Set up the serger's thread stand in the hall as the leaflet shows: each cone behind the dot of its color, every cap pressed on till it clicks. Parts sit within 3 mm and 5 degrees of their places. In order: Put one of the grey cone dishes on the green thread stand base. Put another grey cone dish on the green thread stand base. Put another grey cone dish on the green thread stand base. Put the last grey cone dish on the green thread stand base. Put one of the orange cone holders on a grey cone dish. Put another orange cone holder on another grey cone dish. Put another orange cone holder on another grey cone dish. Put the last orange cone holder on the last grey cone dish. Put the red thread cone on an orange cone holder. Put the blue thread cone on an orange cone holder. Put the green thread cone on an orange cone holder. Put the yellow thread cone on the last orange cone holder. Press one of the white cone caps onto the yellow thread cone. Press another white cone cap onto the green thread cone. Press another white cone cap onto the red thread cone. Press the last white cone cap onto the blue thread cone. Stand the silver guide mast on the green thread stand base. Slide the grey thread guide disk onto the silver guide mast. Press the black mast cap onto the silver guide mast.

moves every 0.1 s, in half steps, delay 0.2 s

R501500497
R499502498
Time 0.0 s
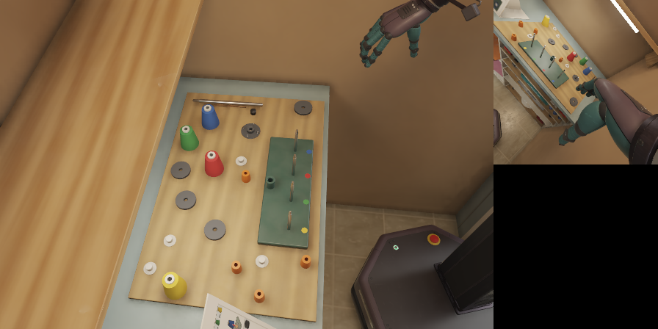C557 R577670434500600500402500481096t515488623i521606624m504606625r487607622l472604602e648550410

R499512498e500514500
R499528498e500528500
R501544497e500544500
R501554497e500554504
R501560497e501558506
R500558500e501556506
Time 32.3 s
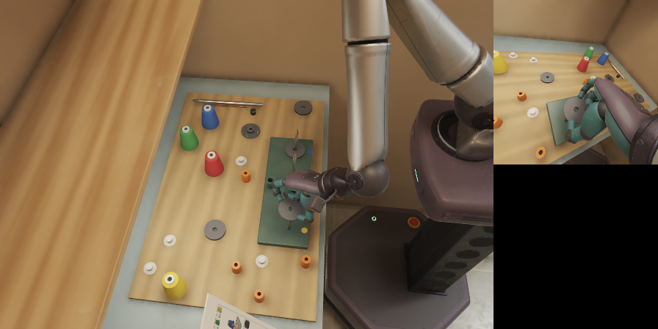C557 R513708352477595479433500574032t516515609i516578609m506545562r490543556l478542551e543595402

R501526501
R504532502
R501546501
R503562503
R501572501e454572488
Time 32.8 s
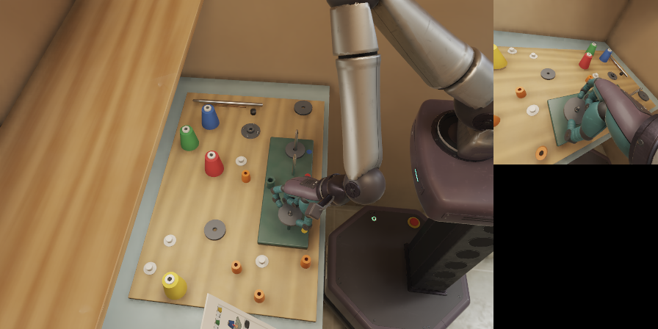C557 R513717352477595479433500574032t516515609i516577609m506545562r490543556l478542551e537601400

R503574500e457574488
R504564502e465566489
R504550502
R503530503
hold
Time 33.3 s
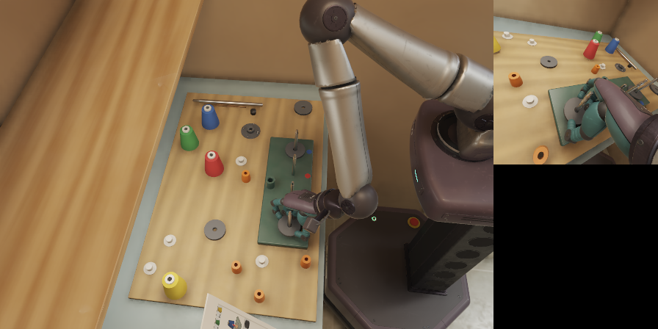C557 R513731352477595479433500574031t517515609i516577609m506545562r490543556l478542551e529616397

Rt498506500
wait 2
R501502501t499503500i500497499
R501496501t501500500i500499500
R501472501t500498502i500502504
R501442501t500497505i500503506
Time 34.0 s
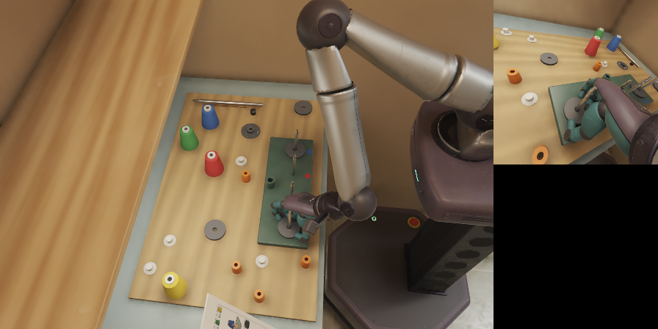C557 R513732352477595479433500574032t517515608i516578609m506545562r490543556l478542551e528616397

R501406501i500503505e549414520
R501390501t499499503m500499505r500499502l500499501e566398524
R489398502500496500500t498499501i499501500m500499506r500498506l501498505e570406528
R474424502500490500500t498499501i499501500m500500506r500499504l500498504
R450466502500482500500m500500506r500497504l501499506
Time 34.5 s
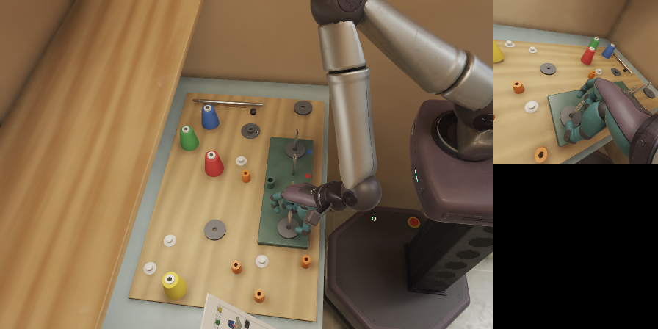C557 R512713352477595479432500574037t516511614i516582615m506544567r490542558l478541553e539599401

R430504504500476500500i500501500m500499505r500498504
R411538506500470500500m500499504l501499504
R399560506500466500500l500500502e470558533
R392568507500464500500r500501501l500500501e465568532
R389568507499464501500r500501501
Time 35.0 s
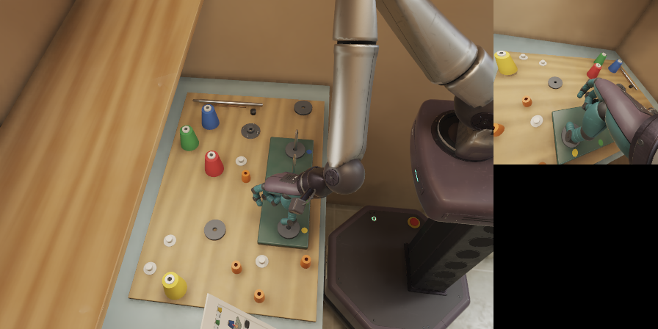C557 R496715352482595476420500559038t515511614i515583615m506543574r490539564l479539559e541600407

R389560507499464501500r500501501
R394556505499464501500
R412542505500470500500r500500501
R436530504500478500500
R466516501500488503500
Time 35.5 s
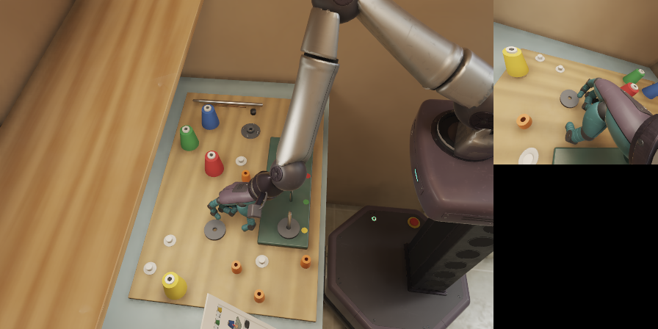C557 R474727353489595472407501537038t515511614i515583615m506543574r490540566l479539560e534613410

hold
hold
R501498501500500500500
hold
hold
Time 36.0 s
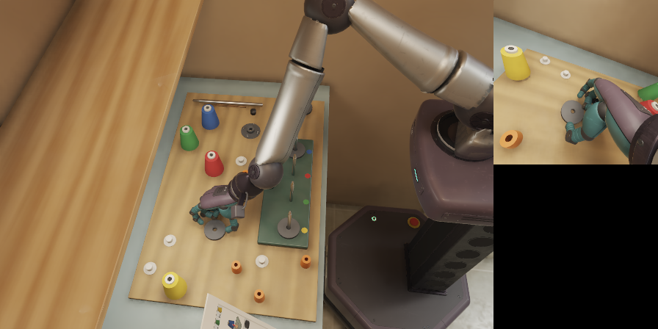C557 R467730354491595471405500530038t515511614i515583615m506543574r490540566l479539560e533615410

hold
R500516500499500501500e494524511
R500530500e489540515
R501540501
R501536501
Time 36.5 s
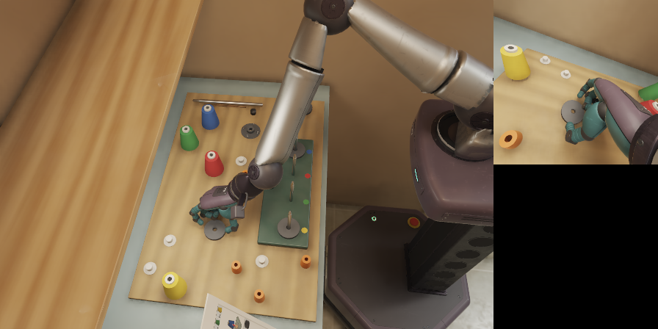C557 R467734353491595471405500530038t515510614i515583615m506543574r490540566l479539560e532618411

R501524501
Rt500503496i501495493
Rt499505494
Rt499506495i501495495
Rt497501502i499499501
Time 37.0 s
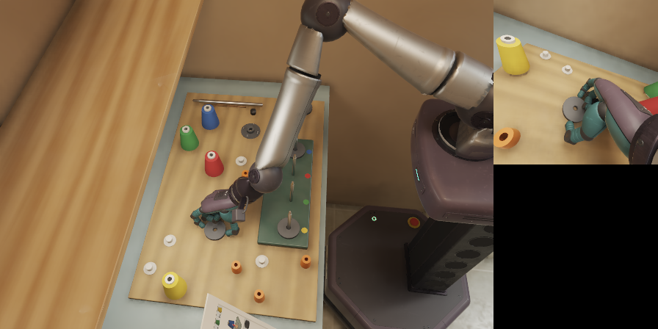C557 R467737353491595470405501530033t518514608i516580608m506543574r490540566l479539560e531622412

R501506501t498502503i500497502m500500498r500500498l500500498
Rt498504503i500495501m500500497r500500497
R503506500m500500497r500500497l501500497
R503498500t499506500i501494498m500500497r500500497
R503488500m500500497r500500497l501501497
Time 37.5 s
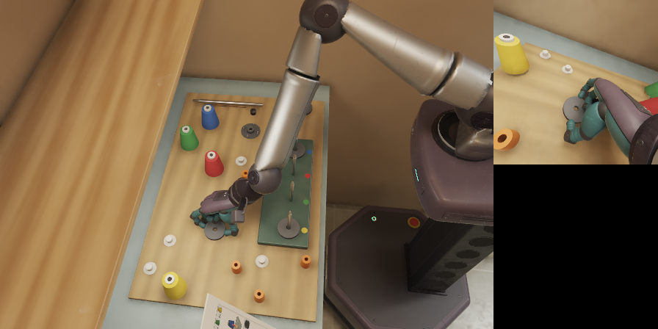C557 R467737353491595470405500530032t517514609i516579610m506543571r490540563l479539558e531622411

R503478500
R504470502m500500497r500500497l500500498
R504476502m500500497l500500498
Rm500500497r500501497l500500498
hold
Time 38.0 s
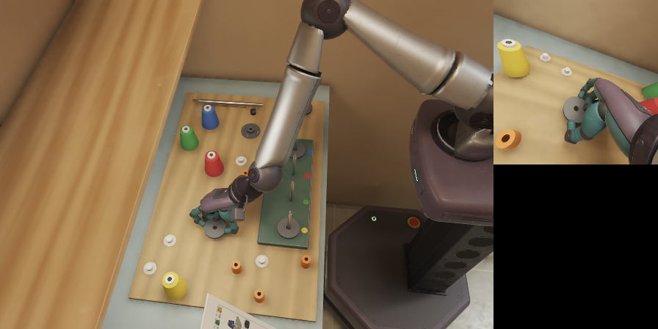C557 R467733354491595471405500530032t516514610i516578609m506543567r490540559l479540554e532618411

Rm500501498l500501498
Rm500501498r499501499
R504496502500502500500i500495499
R520484506500508500500t501507499m500501499r500501499l500501499
R538466514500514500500r500502499
R560444524500524500500
R574430530500530500500e542434516
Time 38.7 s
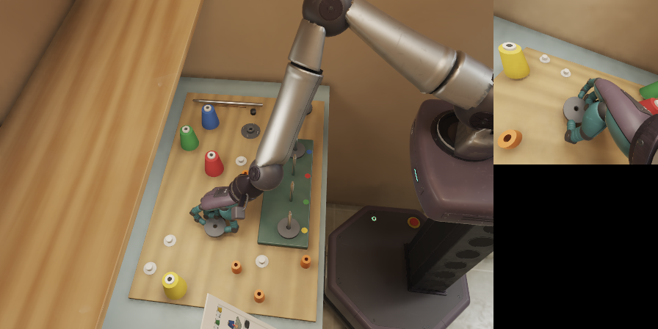C557 R470730354489595471406500534033t516514610i516578609m506545563r490542556l478542551e533615411

R585424533500534500500
R589426535500534500500
R593432536500536500500
R598440535500538500500
R600452538501540499500
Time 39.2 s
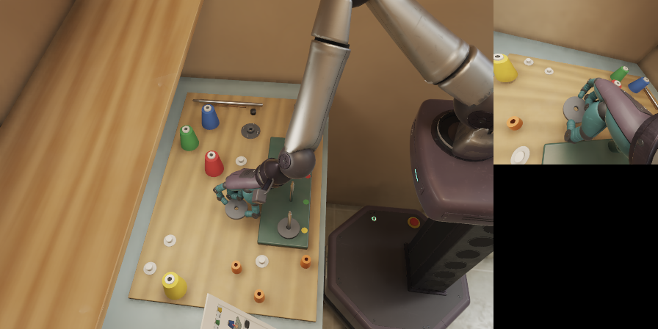C557 R486716361483595474416500554033t517514610i516578609m506545563r490543556l478542551e544599414

R602462537501540499500e540454493
R596474537500540500500
R589484535499538499500
R572496529499530499500
R553504519501522499500
